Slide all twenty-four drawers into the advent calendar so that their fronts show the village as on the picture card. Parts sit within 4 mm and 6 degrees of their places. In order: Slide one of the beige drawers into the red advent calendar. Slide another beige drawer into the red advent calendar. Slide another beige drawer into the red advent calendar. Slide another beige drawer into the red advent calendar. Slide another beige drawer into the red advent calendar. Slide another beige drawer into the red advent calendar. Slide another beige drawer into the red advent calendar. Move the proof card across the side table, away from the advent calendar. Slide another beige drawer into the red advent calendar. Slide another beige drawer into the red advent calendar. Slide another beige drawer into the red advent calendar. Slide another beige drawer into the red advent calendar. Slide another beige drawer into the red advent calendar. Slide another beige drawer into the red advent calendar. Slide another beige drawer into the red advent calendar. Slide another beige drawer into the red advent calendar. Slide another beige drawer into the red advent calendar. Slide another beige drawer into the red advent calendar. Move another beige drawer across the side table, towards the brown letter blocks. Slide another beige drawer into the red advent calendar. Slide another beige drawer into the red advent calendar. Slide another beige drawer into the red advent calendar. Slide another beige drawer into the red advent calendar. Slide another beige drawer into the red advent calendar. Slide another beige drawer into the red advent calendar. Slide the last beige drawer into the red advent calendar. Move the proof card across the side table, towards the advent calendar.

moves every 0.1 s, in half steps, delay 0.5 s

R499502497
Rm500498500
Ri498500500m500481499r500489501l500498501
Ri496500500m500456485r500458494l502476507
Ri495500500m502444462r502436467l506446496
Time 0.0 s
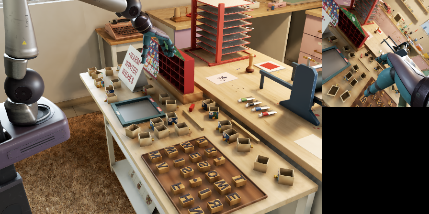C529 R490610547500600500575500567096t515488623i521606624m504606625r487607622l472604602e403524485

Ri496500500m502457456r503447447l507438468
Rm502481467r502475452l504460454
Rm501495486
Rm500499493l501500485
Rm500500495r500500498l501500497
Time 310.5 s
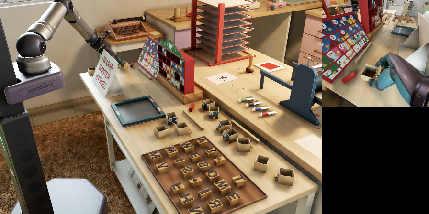C529 R432683722549583528550500413025t515518624i515572626m507544563r490541557l479541552e373586667

R569470423500504500500e524440465
R566474419
R565480416501504498500
R566484415
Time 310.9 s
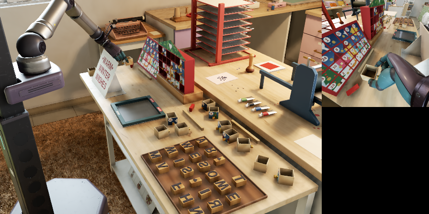C529 R442675717549582528549500413025t515518624i515572626m507545562r490542556l478542551e377579664

R563490411500504500500
R555494409500504500500e519460467
R548502406
R543508403501504498500
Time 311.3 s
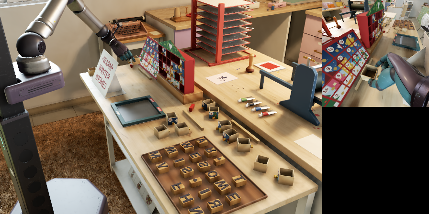C529 R453671703550582527547500412026t515518624i515572626m507545562r490542556l478542551e382570658

R540514399
R539516397
R537520400500504500500e510482480
R535522405
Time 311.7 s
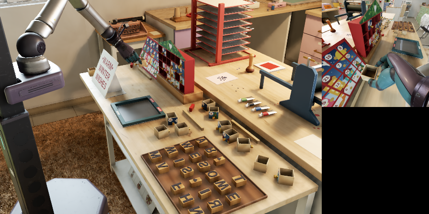C529 R463669688551582526546500411026t515518624i515572626m507545562r490542556l478542551e385565653

R534522416
R535522426500502500500
R541520438
R546518454499502497500
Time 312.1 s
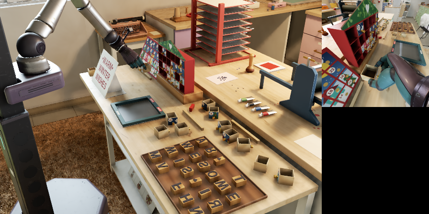C529 R470672672552582526544500410026t515518624i515572626m507545562r490542556l478542551e388563650

R547512474
R545508491
R539502502
R533500506
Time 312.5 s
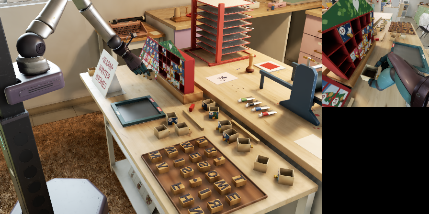C529 R476675659552582525543500410026t515518624i515572626m507545562r490542556l478542551e391564650

R523500507
R513500505502500501500
hold
hold
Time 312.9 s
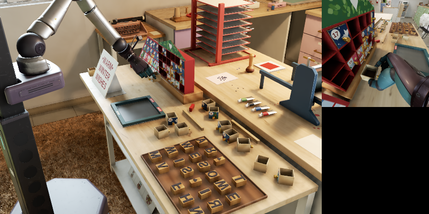C529 R483677656553581524542499409026t515518624i515572626m507545562r490542556l478542551e396567649

R499502497
hold
hold
R504500500
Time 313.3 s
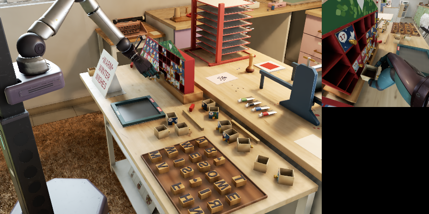C529 R486677657553581525542500409026t515518624i515572626m507545562r490542556l478542551e398568648

R509496500
R513496500498502499500
R512496499
R509498500
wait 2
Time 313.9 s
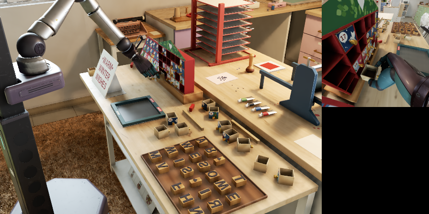C529 R487676658553581525543500409026t515518624i515572626m507545562r490542556l478542551e399568648

hold
R499502497501498498500
R500502500
R502502501
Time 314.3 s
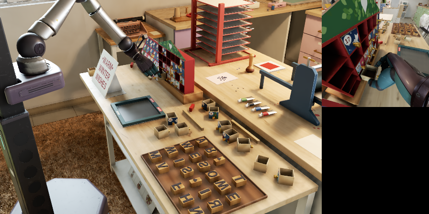C529 R489676658553581524542499409026t515518624i515572626m507545562r490542556l478542551e400568648

R504502500
R507500499
R511500501
R512500504
R515500505
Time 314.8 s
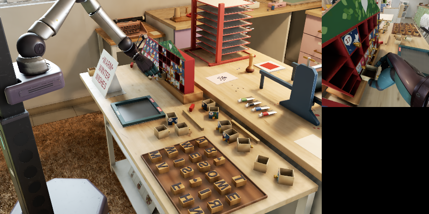C529 R489676658553581524542499409026t515518624i515572626m507545562r490542556l478542551e399568648

R515502505
R515502505
R515500505
R515500505
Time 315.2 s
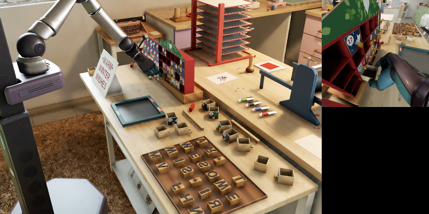C529 R490675659553581524542499409026t515518624i515572626m507545562r490542556l478542551e400569648

Re500492496
hold
R501500498
hold
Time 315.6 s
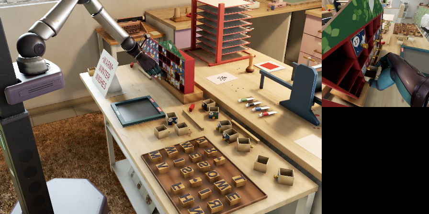C529 R493676660553581524542499409026t515518624i515572626m507545562r490542556l478542551e402570647

hold
Rt500506499i501494499
Rt501500500i500499500
Rt500498500i500502500
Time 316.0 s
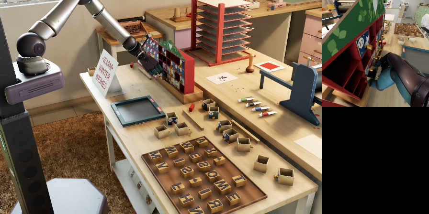C529 R494675661553581524542499409026t515518624i515572626m507545562r490542556l478542551e403570648

Rt500496500i500504500
Rt500494500i500509500m500499503r500499502l500499501
Rm500499506r501497503l501497503
Rt500499500i500504500r500499506l500499504
Rm500500506l500499503
R493502496t500502500m500500506r500500504l500501504
R482502491r500500502l501499504
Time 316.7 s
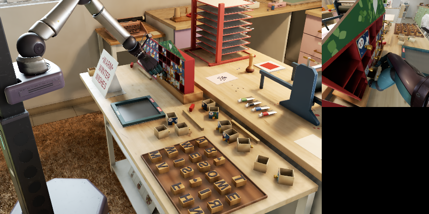C529 R494675661553581524542499409030t515515624i514575626m507545562r490542556l478542551e403570648

R472504488503500499500m500500503r500500502l501499504
R469504486504500497500r500500502
R473506486t500502500i501498500r500500503
R482504491t500507499i501493499m500500499r500500501l500500499
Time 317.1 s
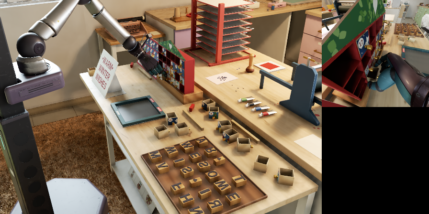C529 R494675661553581524542499409035t515512624i514581626m507544570r490541562l478540555e402570648

Rt500510500i500490500m500500501r500500501l500500501
Rt500511500i500488500
R504502500t500510500i500489500l500500501
R512502504t500509500i500494500
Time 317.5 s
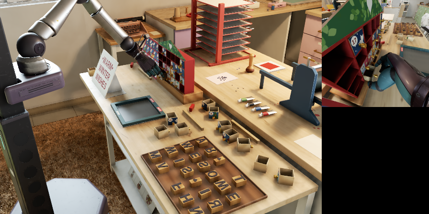C529 R490676659554580525543500410034t515513624i514581626m506544574r490540564l479539559e399569649

R520502506t500502500i500495500
R523502507t500502500
R525502508i500497499
R522500509t500506499i501493498m500500498r500500499l500500499
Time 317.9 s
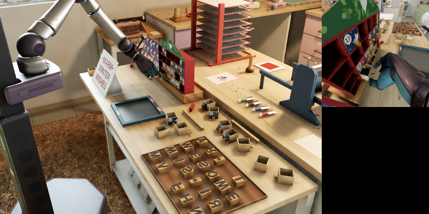C529 R489676659554580525542500409018t515523624i515570626m507544574r490540566l479539560e399569649

R519500507t500508498i501492498m500500497r500500497l501500497
R515500505t500505499i500496499
R511502501i500499500m500500497r500500497
Rt501505499i500499500m500500497r500500497l500500497
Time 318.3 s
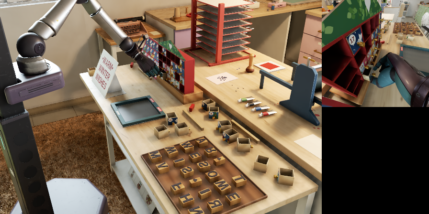C529 R492676660554580525543500409010t515528624i515563626m507544574r490540566l479539560e401570648

Rt501506499m500500497
Rm500500497r500500497
Rt501505499m500500497l500501498
Rt500504499i500501500m500500497r500501498
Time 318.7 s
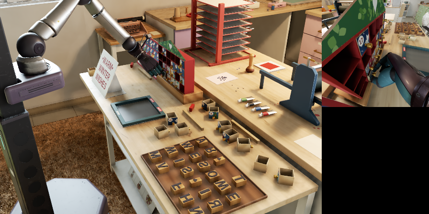C529 R495676662554580525542500409005t515530624i516557624m507544572r490540563l479539557e403571648

Rt500502499i499503500m500500499r500502499
R504502497t500501500i499504501m500500501r500501501l500500501
R507502499m500500503r500500502l500500502
Rt500502499i500501500r500500503
Rt500504499i500499500r500500501
Rt501503499i500500499
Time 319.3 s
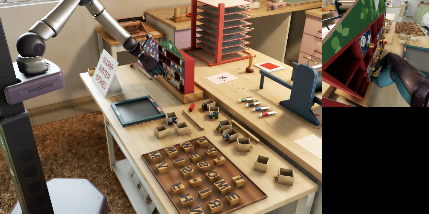C529 R495676662554580525543500409005t515530624i516556624m507544566r490540559l479540553e403571648

Rt501505499i500498500
Rt501509498i501494498m500500498r500501499l500500499
Rt501510497i501492498m500500497r500501497l500501498
R497500496t501509498i501494498m500500498r500500498
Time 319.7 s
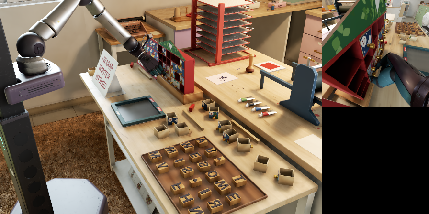C529 R496676662554580525542500409008t515529624i516560624m507544569r490541561l478540555e404572648

R488496489t501505499i500501500m499500502r500499501l501500501e483480498
R473492482499500502500t500493502i499510502m499501504r499500504l500499502
R461488471498500504500t499490502i498513502m499501504r500500504l501497504
R457486460495500509500t500488502i499513502m500500502r500500504l500498503
R459488448493500514500m500500502r500500502l501499503
R465490433490500520500t500492500i500508500m500500502r500500502
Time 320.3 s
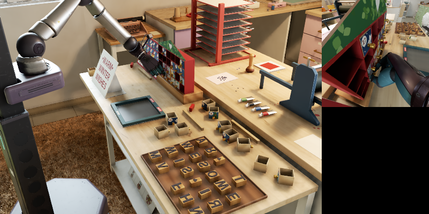C529 R496676662554580525542500409000t516537622i517554623m507544567r490542559l478541553e403571648

R473494417488500523500m500500502
R482496403486498527500t500494500i500506500r500499501l500501501
R487496393487498529500t500496500m500499501r500499501e526448428
R492494388486500531500t500495500i500504500m500499501
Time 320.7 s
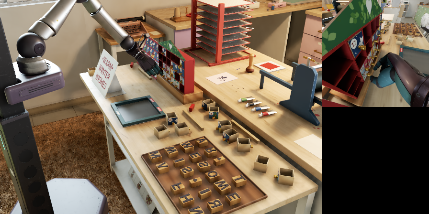C529 R490674657552582524542500409015t515526625i515568625m506545571r490541564l479538558e400565646

R492492388485500533500m500499501
R494494389484500532500t500497500i500503500
R495496387484498532500t500498500
R498498389484498532500t500497500i500502500
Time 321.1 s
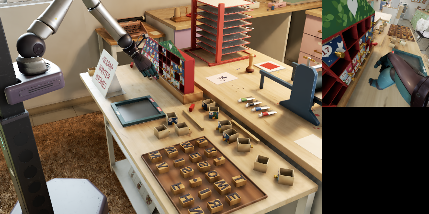C529 R485673643540590518543499410026t515519625i515575625m506545573r490541565l479539559e403558636

R502500391484500532500t500498500
R507498394484500532500t500498500i500502500
R510498393484500532500e526494439
R512498392484500532500t500498500
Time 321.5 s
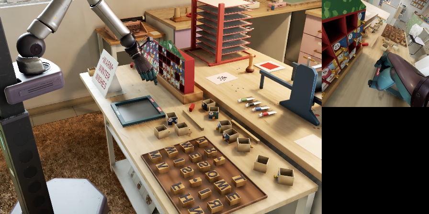C529 R483672624522597510543500410031t515515625i515579625m506544574r490540566l479539559e409553624

R517500392483500534500
R523500393483500534500i499501500
R528500393483498534500
R531500395485498533500i500502500
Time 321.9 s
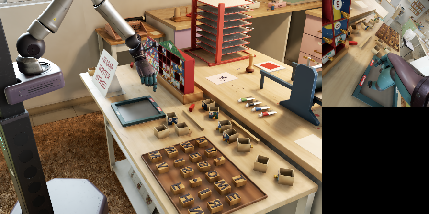C529 R482671606504600501544499410034t515513625i515581625m506544574r490540566l479539559e415552613

R530502396484500532500t500499500e537536458
R531504399484500532500
R534504403484500532500
R536504408485498530500
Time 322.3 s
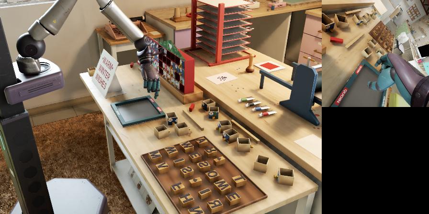C529 R485671587484598491544499410036t515511625i515582625m506544574r490540566l479539559e422556604

R533506413485498529500
R530510423485498526500
R527512433486500524500
R524516440487500520500e528558485
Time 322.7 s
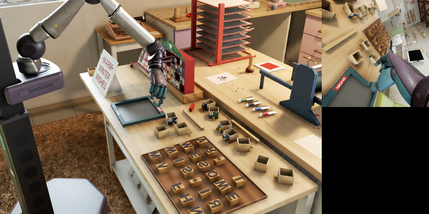C529 R489671570465592483545500410038t515511625i515583625m506544574r490540566l479539559e430564597

R523522446489500517500
R517528457493500514500
R513536471495500511500
R507538481
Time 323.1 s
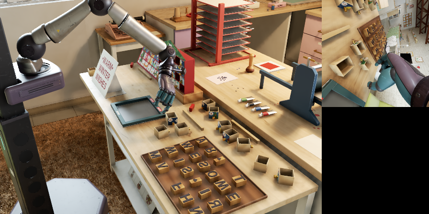C529 R494672555450583475545500411038t515511625i515583625m506544574r490540566l479539559e437576591

R503538490
R499528497
hold
R497506501
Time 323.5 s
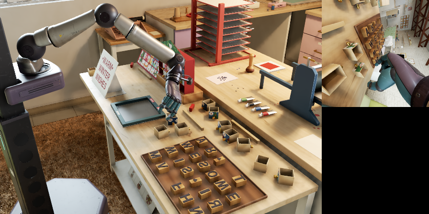C529 R498675546442576471545500411038t515511625i515583625m506544574r490540566l479539559e441587589

hold
hold
hold
hold
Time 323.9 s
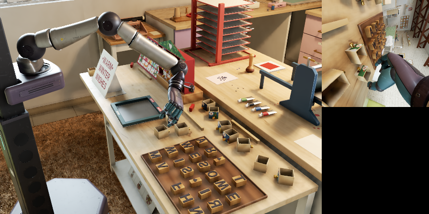C529 R499681544440574470545500411038t515511625i515583625m506544574r490540566l479539559e442592588

hold
hold
R496500503
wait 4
R496516500
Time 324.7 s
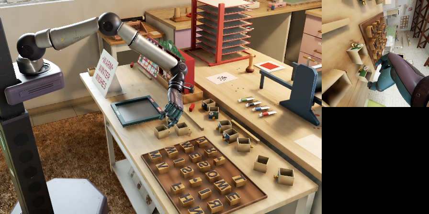C529 R499681545440575470545500411038t515511625i515583625m506544574r490540566l479539559e442591588

R491530500
R489540499497500501500
R491540500
R496536500
R496528500
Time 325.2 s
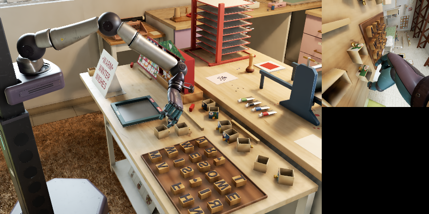C529 R498681545441575470545500411038t515511625i515583625m506544574r490540566l479539559e442592588

R498518499
hold
hold
hold
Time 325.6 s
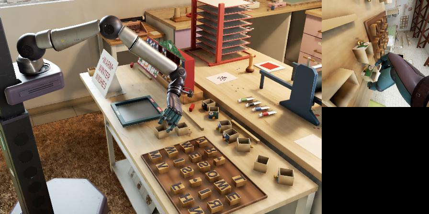C529 R497688545440574469545499411038t515511625i515583625m506544574r490540566l479539559e443596588

hold
Rt500505500i500495500
hold
Ri500495500
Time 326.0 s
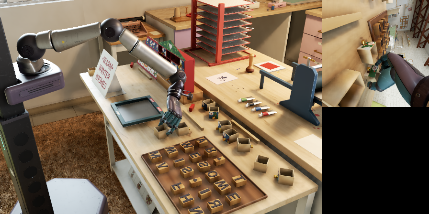C529 R497690545440574469545499411038t515511625i515583625m506544574r490540566l479539559e444598588

Rt500504500i500495500
Rt500503500i500495500
Rt500504500i500495500
Rt500504500i500495500
Rt501500500i500499500
Rt500504499i500496499
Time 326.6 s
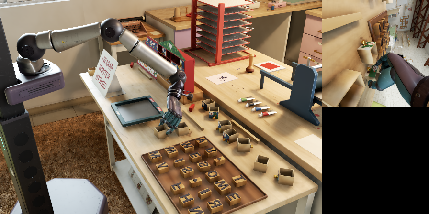C529 R497690545440574469545499411031t515515625i515578625m506544574r490540566l479539559e444598588

Rt501508498i501491498m500500497r500500498l500500498
Rt501512498i501488498r500500497
Rm500500497l501500497
Rt500512498m500500497r500500497
Ri501489498m500500497r500500497l501501498
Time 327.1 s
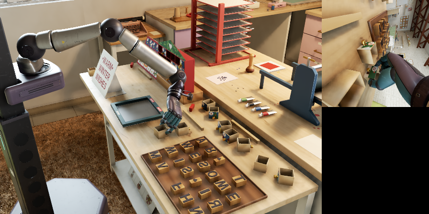C529 R497690545440574469545499411026t515517625i515574626m506543574r490540566l479539559e444598588

R497498501m500500497l500500498
R497488501500498500500m500500497r500500497l500500498
R499474502e493460510
R498458504500494500500m500500497r500501497l500500498
R495448509500488500500
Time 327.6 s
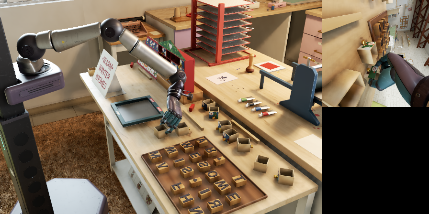C529 R497690545440574469545499411024t515519624i515573625m506544570r490540562l479539556e444598588

R489448517500478500500m500500497r500501498l500501498
R484452528500470500500
R478462538500462500500m500501498r499501499
R475470545500458500500
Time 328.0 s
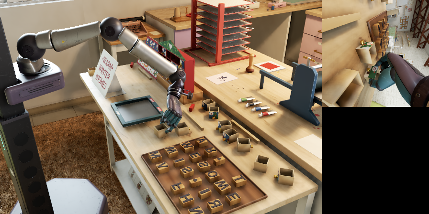C529 R497687545440574469546499411024t515519624i515573625m506544566r490540559l479540554e443594589

R470476550500454500500r499501499l500501499e451416544
R467476551500454500500
R466480554500454500500
R467482557500454500500r500501499
